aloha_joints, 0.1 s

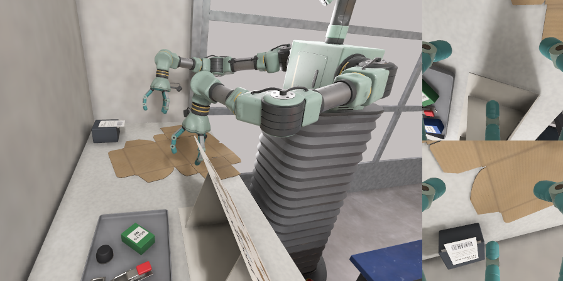R joints 68 44 -56 65 -131 103 104, 626 -344 164, 17 28 -94, 49 81 33, 99, tips 0 -62 147, 48 28 147, -48 28 147. L joints 80 19 -86 91 -143 107 -100, 547 53 141, 16 2 -99, -73 -67 -13, 99, tips 0 62 147, 48 -28 147, -48 -28 147. Torso joints 467. Base. Camera 708 746 549, -28 -85 -44, -96 28 8
[1.392, 0.328, -1.508, 1.591, -2.494, 1.872, -1.739, 0.70, 0.000, 0.062, 0.147, 0.048, -0.028, 0.147, -0.048, -0.028, 0.147, 1.195, 0.771, -0.980, 1.141, -2.283, 1.802, 1.820, 0.70, 0.000, -0.062, 0.147, 0.048, 0.028, 0.147, -0.048, 0.028, 0.147, 0.467, 0.000, 0.000, 0.000]

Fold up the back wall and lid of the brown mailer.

[1.384, 0.304, -1.556, 1.569, -2.504, 1.746, -1.952, 0.57, 0.000, 0.053, 0.147, 0.038, -0.022, 0.147, -0.038, -0.022, 0.147, 1.188, 0.742, -0.977, 1.011, -2.263, 1.759, 1.729, 0.58, 0.000, -0.054, 0.147, 0.038, 0.022, 0.147, -0.038, 0.022, 0.147, 0.467, 0.000, 0.000, 0.000]
